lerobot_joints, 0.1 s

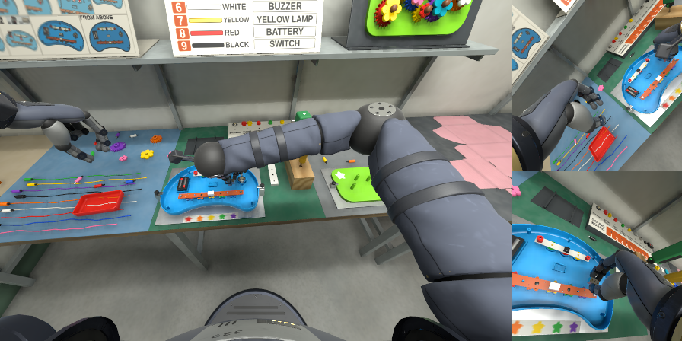R joints 93 2 -101 100 57 -92 111, 483 81 84, -1 -1 -100, 98 -19 0, 9, tips 14 35 125, 23 59 126, 6 60 125, -10 42 57, -22 41 52. L joints 119 91 -90 124 92 -79 21, 420 361 265, 0 1 -100, -97 24 0, 20, tips 15 -30 125, 24 -64 125, 6 -64 126, -10 -40 66, -22 -39 60. Torso joints 605. Base. Head 0 49. Camera 128 0 534, 66 0 -75, 0 -100 0
{"right_j1.pos": 92.9, "right_j2.pos": 2.1, "right_j3.pos": -100.7, "right_j4.pos": 100.3, "right_j5.pos": 56.6, "right_j6.pos": -92.4, "right_j7.pos": 111.4, "right_grip.pos": 10, "right_thumb_x.pos": 14.5, "right_thumb_y.pos": 35.3, "right_thumb_z.pos": 124.7, "right_index_x.pos": 23.3, "right_index_y.pos": 59.3, "right_index_z.pos": 125.8, "right_middle_x.pos": 6.4, "right_middle_y.pos": 59.6, "right_middle_z.pos": 125.1, "right_ring_x.pos": -10.0, "right_ring_y.pos": 41.6, "right_ring_z.pos": 57.4, "right_little_x.pos": -21.6, "right_little_y.pos": 41.2, "right_little_z.pos": 52.0, "left_j1.pos": 118.7, "left_j2.pos": 90.6, "left_j3.pos": -90.4, "left_j4.pos": 124.4, "left_j5.pos": 92.4, "left_j6.pos": -78.8, "left_j7.pos": 21.4, "left_grip.pos": 20, "left_thumb_x.pos": 14.6, "left_thumb_y.pos": -29.7, "left_thumb_z.pos": 124.7, "left_index_x.pos": 23.9, "left_index_y.pos": -64.2, "left_index_z.pos": 125.5, "left_middle_x.pos": 6.0, "left_middle_y.pos": -64.3, "left_middle_z.pos": 125.5, "left_ring_x.pos": -10.2, "left_ring_y.pos": -40.2, "left_ring_z.pos": 66.0, "left_little_x.pos": -21.6, "left_little_y.pos": -39.5, "left_little_z.pos": 59.6, "t1.pos": 604.9, "forward.pos": 0.0, "left.pos": 0.0, "turn_left.pos": 0.0, "pan.pos": 0.0, "tilt.pos": 48.8}

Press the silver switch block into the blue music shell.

{"right_j1.pos": 90.2, "right_j2.pos": -2.1, "right_j3.pos": -100.5, "right_j4.pos": 93.4, "right_j5.pos": 53.0, "right_j6.pos": -86.4, "right_j7.pos": 102.9, "right_grip.pos": 0, "right_thumb_x.pos": 15.0, "right_thumb_y.pos": 43.1, "right_thumb_z.pos": 122.6, "right_index_x.pos": 22.6, "right_index_y.pos": 55.2, "right_index_z.pos": 124.6, "right_middle_x.pos": 6.2, "right_middle_y.pos": 56.2, "right_middle_z.pos": 123.6, "right_ring_x.pos": -10.4, "right_ring_y.pos": 41.1, "right_ring_z.pos": 58.1, "right_little_x.pos": -21.3, "right_little_y.pos": 41.2, "right_little_z.pos": 51.9, "left_j1.pos": 118.6, "left_j2.pos": 90.6, "left_j3.pos": -90.4, "left_j4.pos": 124.4, "left_j5.pos": 92.4, "left_j6.pos": -78.8, "left_j7.pos": 21.4, "left_grip.pos": 21, "left_thumb_x.pos": 14.6, "left_thumb_y.pos": -29.7, "left_thumb_z.pos": 124.7, "left_index_x.pos": 24.0, "left_index_y.pos": -64.7, "left_index_z.pos": 125.9, "left_middle_x.pos": 5.8, "left_middle_y.pos": -64.0, "left_middle_z.pos": 125.7, "left_ring_x.pos": -10.1, "left_ring_y.pos": -40.5, "left_ring_z.pos": 66.5, "left_little_x.pos": -21.4, "left_little_y.pos": -39.5, "left_little_z.pos": 59.7, "t1.pos": 604.8, "forward.pos": -0.1, "left.pos": 0.0, "turn_left.pos": 0.0, "pan.pos": 0.1, "tilt.pos": 48.6}
